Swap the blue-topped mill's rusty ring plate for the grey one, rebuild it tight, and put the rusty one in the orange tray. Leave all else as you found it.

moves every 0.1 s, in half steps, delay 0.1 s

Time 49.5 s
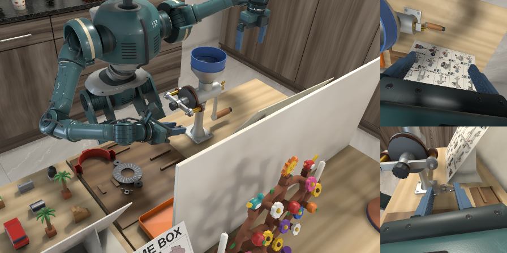C538 R507683476573538557566484427041e401687478 L565636546501600500576499565110e566610616

R524550455452510569500
R521546454454510569500
R519544452454508569500
R519544452452508569500
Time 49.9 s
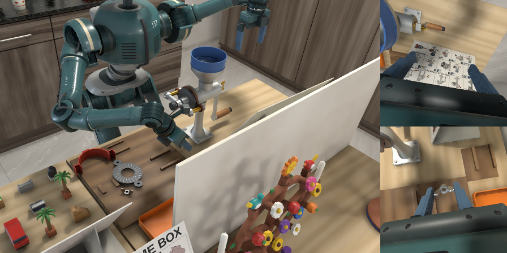C538 R512694466542585531567494426041e416671469 L565636546501600500576499565110e566610616

R516548457455508564500
R511568469467506548500
R507588483480502529500
R503586495492500513500
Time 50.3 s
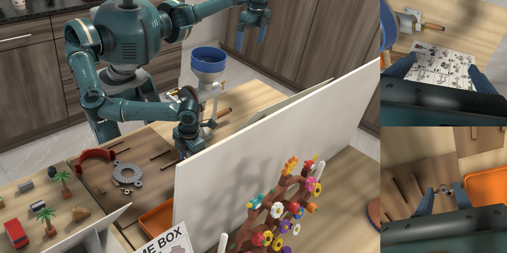C538 R515707457503600502564500423041e439660472 L565636546501600500576499565110e566610616

R501568502
R501546502
R501530502
R501514502
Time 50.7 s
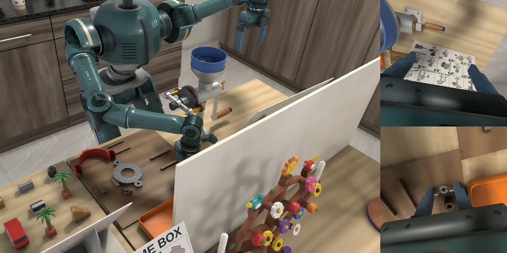C538 R515720457500600500564500423041e442665475 L565636546501600500576499565110e566610616

hold
R501504502500500500500
hold
R500500500
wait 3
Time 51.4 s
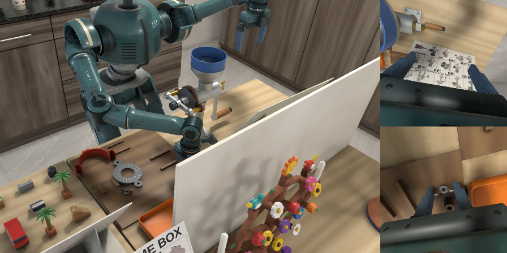C538 R515720457500600500564500423041e442666475 L565636546501600500576499565110e566610616

R500500500500500500514
R500500500500500500507
hold
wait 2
R500484500
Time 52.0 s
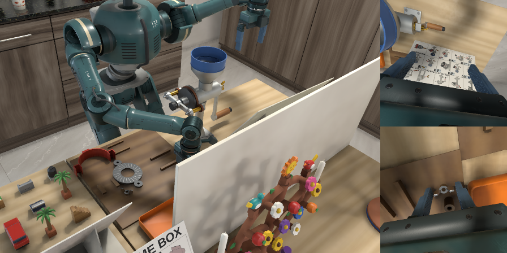C538 R515720457500600500564500423048e442666475 L565636546501600500576499565110e566610616

R501464502
R497434505503500497500
R495408510506500492500
R479412534519500475500
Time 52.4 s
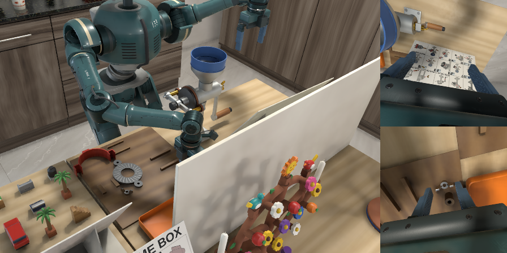C538 R515712457501600501564500423048e441663474 L565636546501600500576499565110e566610616

R463434562537500457500
R449450577546500446500
R446456582549500443500
R445460584551500442500
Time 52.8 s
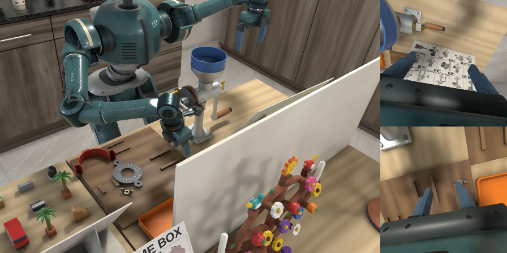C538 R508696469529593523564499423048e420666468 L565636546501600500576499565110e566610616

R445458584551500442500
R443456585550500440500
R442454583550498440500
R443454581551498442500
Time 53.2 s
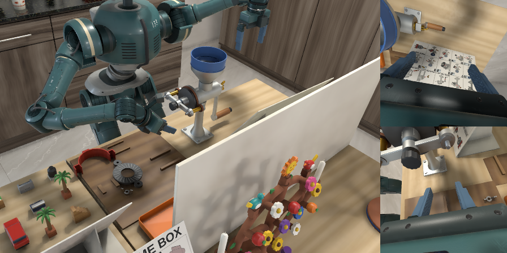C538 R496687488563558552564499423048e390678474 L565636546501600500576499565110e566610616

R445454578549498443500
R470462572538500455500e445534557
R506476565526500471500e489534533
R527488552516500483500
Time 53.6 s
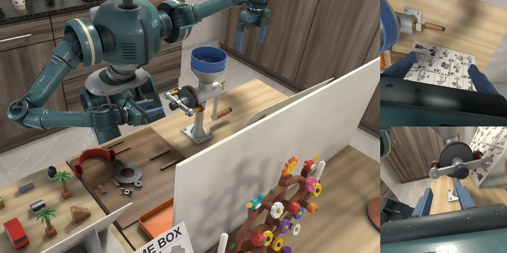C538 R485678504577510563564499423048e371685488 L565636546501600500576499565110e566610616

R530496537
R521500521
R509500508
hold
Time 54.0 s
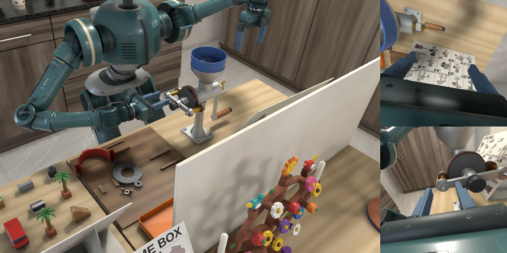C538 R491676513577500564564500423048e375691489 L565636546501600500576499565110e566610616

hold
R500500500500500500494
hold
R500500500500500500494
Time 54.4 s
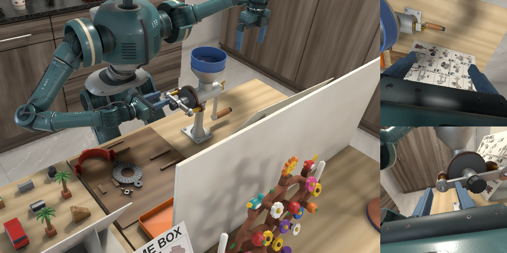C538 R491676513577500564564500423043e375691489 L565636546501600500576499565110e566610616

hold
R500500500500500500494
hold
R500500500500500500495
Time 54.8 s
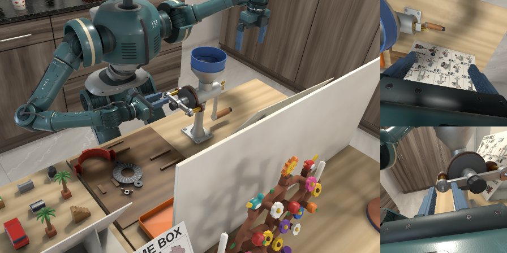C538 R491676513577500564564500423031e375691489 L565636546501600500576499565110e566610616

hold
R501500502
R504500505
R507500508
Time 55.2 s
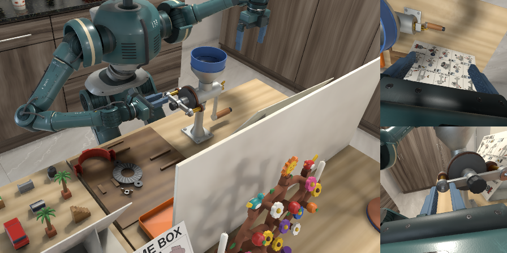C538 R491676513577500564564500423026e375691489 L565636546501600500576499565110e566610616

R509500508
R506500506
R503500503
hold
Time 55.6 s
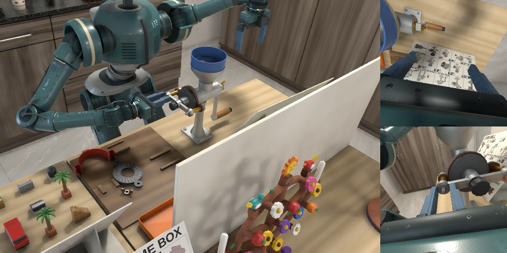C538 R493676515577500564564500423026e377692489 L565636546501600500576499565110e566610616

hold
hold
hold
R502500499500500500495
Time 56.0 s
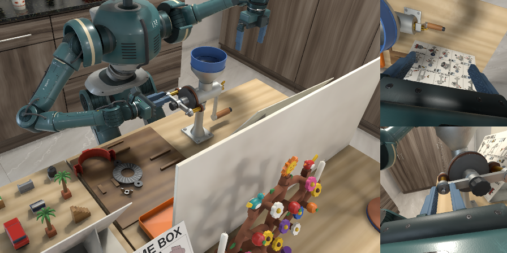C538 R493676515577500564564500423026e377692489 L565636546501600500576499565110e566610616

hold
R502500499500500500495
hold
R500500500
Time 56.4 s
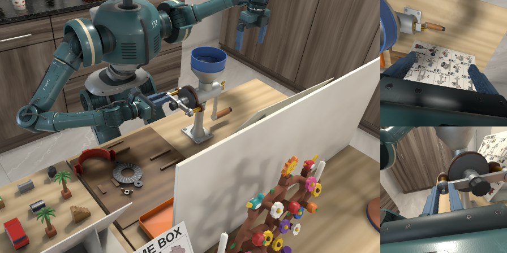C538 R493676515577500564564500423020e377692489 L565636546501600500576499565110e566610616

R489500491
R474500479
R457504463497500505500
R445510450491500511500
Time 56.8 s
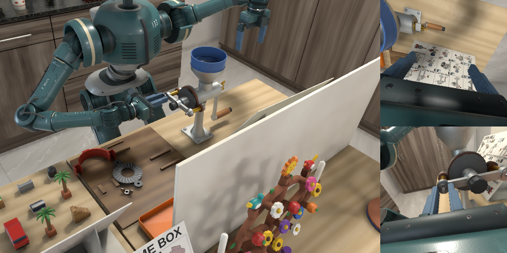C538 R490676512577500564564500423020e374691490 L565636546501600500576499565110e566610616

R438526436477500528500
R436544424460498548500
R434552416451498559500
R433552412448500562500
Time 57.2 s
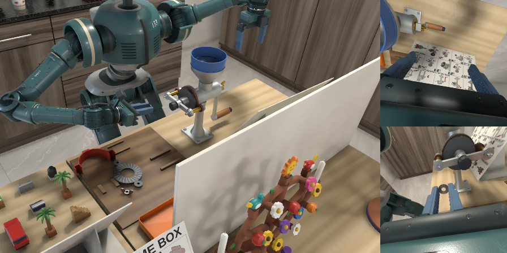C538 R477681499574526562564500423020e364675486 L565636546501600500576499565110e566610616

R432550410450500560500
R430548409450500560500
R428546409450502560500
R427544408448502560500
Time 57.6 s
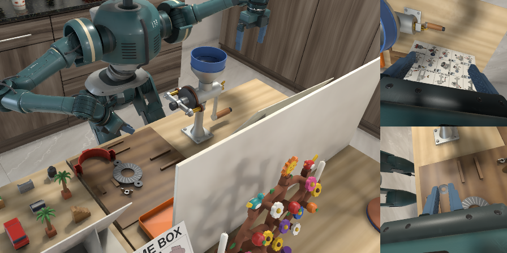C538 R462692479550576542564500423020e364663481 L565636546501600500576499565110e566610616

R430548409450500560505
R433552414455498556500
R452566440466498540500
R476582470482500522500
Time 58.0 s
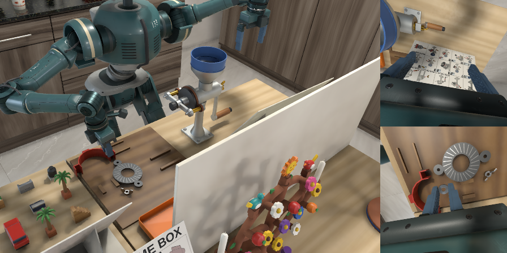C538 R446703460510599509564500423020e369663477 L565636546501600500576499565110e566610616

R491580492492500509500
R500560500
R501540502
R501528502
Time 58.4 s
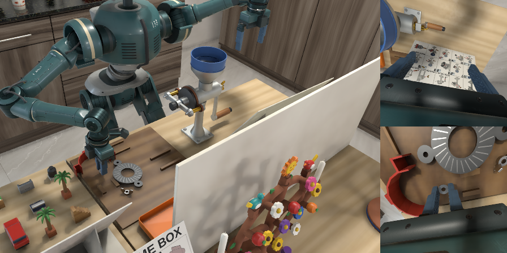C538 R442719455500600500563500423020e370667478 L565636546501600500576499565110e566610616

R501518502
hold
hold
R500500500500498500515
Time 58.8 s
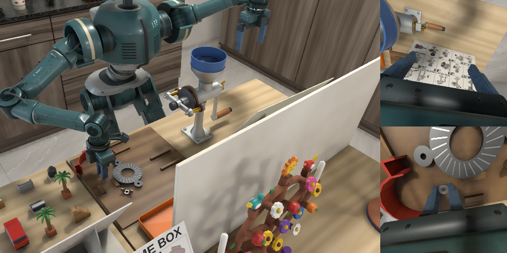C538 R442723456500600500564500423020e370668478 L565636546501600500576499565110e566610616

R500500500500498500506
R500500500500500500500
hold
R500498500
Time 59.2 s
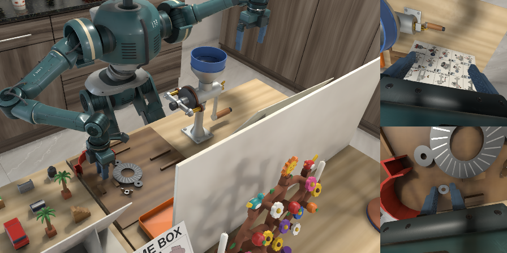C538 R442723456500600500564500423026e370668478 L565636546501600500576499565110e566610616

R500482500
R502458499
R507430502503500497500
R517406507508500491500
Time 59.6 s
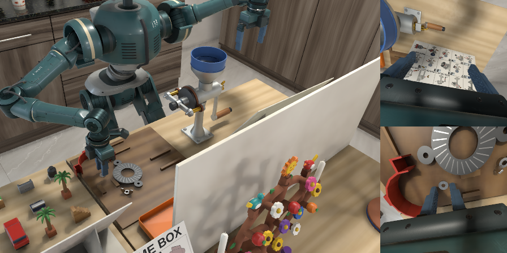C538 R443716456500600500564500423026e370667478 L565636546501600500576499565110e566610616

R548410521521500474500
R583432537538500455500
R602450546548500445500
R607456548550500440500
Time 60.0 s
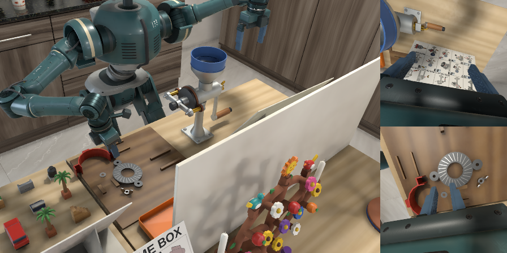C538 R456698462525595520564500423026e373665476 L565636546501600500576499565110e566610616

R607456546552500440500
R607454546552500438500
R606452544550502438500
R604450543550502440500
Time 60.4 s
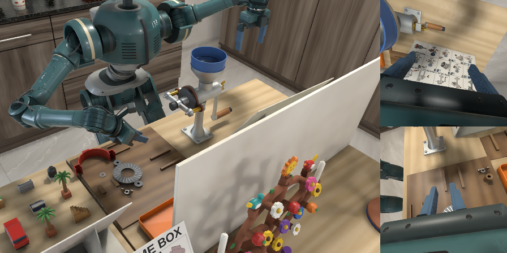C538 R479688472561560552564500423026e380675476 L565636546501600500576499565110e566610616

R599450540549500441500
R595452542545502444500
R585464543535502458500
R570480543520500477500
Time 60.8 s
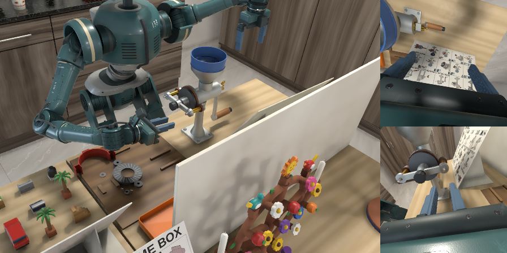C538 R501677481576509564564500423026e393691482 L565636546501600500576499565110e566610616

R554492540510500491500
R539498530
R521500519
R506500506
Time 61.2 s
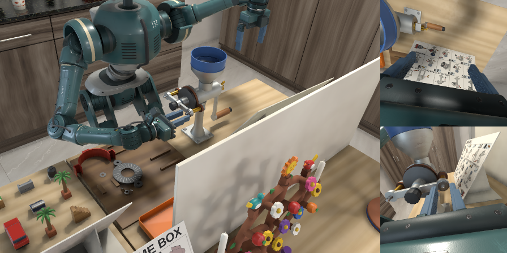C538 R511675488577500564564501423026e403697485 L565636546501600500576499565110e566610616

hold
hold
R504500505
R507500508
R507500510
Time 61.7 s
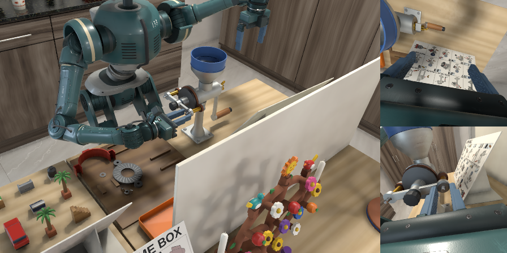C538 R512675490577500564564501423026e404697485 L565636546501600500576499565110e566610616

R506500506
hold
R502500499
hold
hold
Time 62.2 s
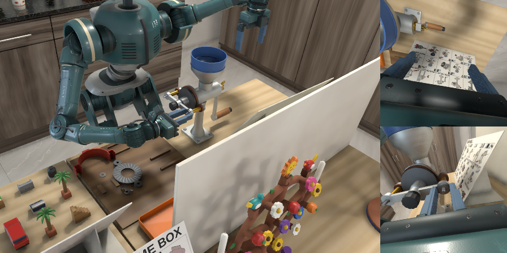C538 R513676491577500564564501423026e405698485 L565636546501600500576499565110e566610616

hold
R503500501
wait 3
R503500501499500498495
hold
R503500501500502500495
